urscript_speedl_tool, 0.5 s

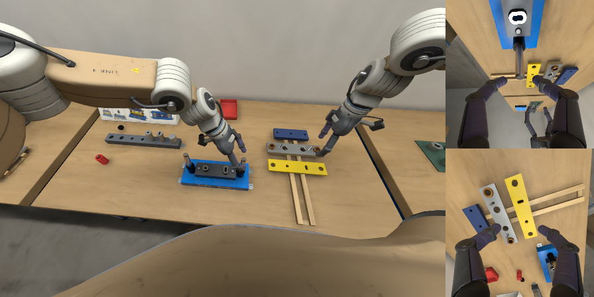R 335 416 293, 0 100 -1, -43 -1 -90, 65, tips 0 -41 146, 0 41 147. L 66 425 246, 52 85 -5, 9 0 100, 44, tips 0 31 146, 0 -30 146. Base. Head -9 56. Camera 597, 0 83 55, 100 0 0

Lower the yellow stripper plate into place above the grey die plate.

speedl(in_tool([-0.026, 0.023, 0.189, 0.00, -0.01, -0.60]), a=5) # right
rq_move(123) # right
set_thumb([0.000, 0.000, 0.000]) # right
set_index([0.000, 0.000, 0.000]) # right
speedl(in_tool([0.113, -0.041, -0.144, -0.10, 0.17, -0.34]), a=5) # left
rq_move(166) # left
set_thumb([0.000, 0.000, 0.000]) # left
set_index([0.000, 0.000, 0.000]) # left
set_base([0.000, 0.000, 0.000])
set_head([0.00, 0.00])
